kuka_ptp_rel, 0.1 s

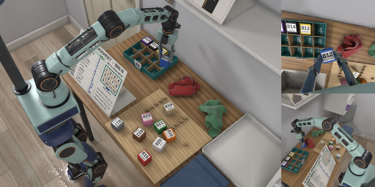R joints 10 60 16 58 -17 70 -22, 660 -36 959, -8 -4 -100, 48 -88 0, 48. Torso joints 429. Base. Camera -92 -991 2251, 31 51 -80, 83 -56 -4

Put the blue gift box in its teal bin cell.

PTP_REL {A1 -0.84, A2 1.15, A3 -0.24, A4 -2.20, A5 0.91, A6 -0.50, A7 2.73}
GRIP(44.4)
